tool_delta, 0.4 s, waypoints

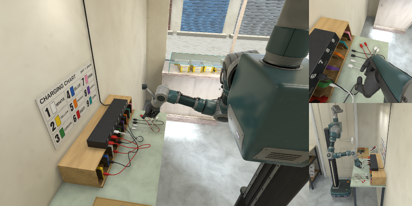R -46 616 791, -54 78 -30, 17 45 88, 7, tips 17 31 106, 18 63 108, 7 43 74, -10 40 66, -22 39 59. Base. Camera 731, 2 54 84, 100 -3 0

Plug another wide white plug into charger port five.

R510556566459504473501t500500500i500501500m500500500r500500500l501500500 B500500500
